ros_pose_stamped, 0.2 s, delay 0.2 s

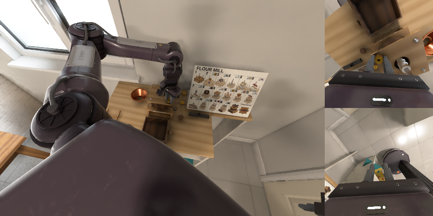R 365 -340 212, 0 0 -100, -99 -17 0, 26. L 447 304 172, 0 0 -100, 1 100 0, 24. Base. Head 43 56. Camera 108 48 719, 41 38 -83, 68 -74 0
right_pose: {position: {x: 0.3649, y: -0.3395, z: 0.2123}, orientation: {x: 0.764, y: -0.646, z: -0.001, w: 0.001}}
right_gripper: {position: 0.0256}
left_pose: {position: {x: 0.4465, y: 0.3041, z: 0.1721}, orientation: {x: 0.007, y: 1.000, z: 0.001, w: 0.000}}
left_gripper: {position: 0.0241}
base: {forward: 0.0000, left: 0.0000, turn_left: 0.000}
head: {pan: 0.743, tilt: 0.977}

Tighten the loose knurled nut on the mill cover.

right_pose: {position: {x: 0.3649, y: -0.3394, z: 0.2123}, orientation: {x: 0.764, y: -0.646, z: -0.001, w: 0.001}}
left_pose: {position: {x: 0.4463, y: 0.3038, z: 0.1714}, orientation: {x: 0.414, y: 0.910, z: 0.000, w: 0.000}}
left_gripper: {position: 0.0108}
base: {forward: -0.0001, left: 0.0000, turn_left: 0.000}
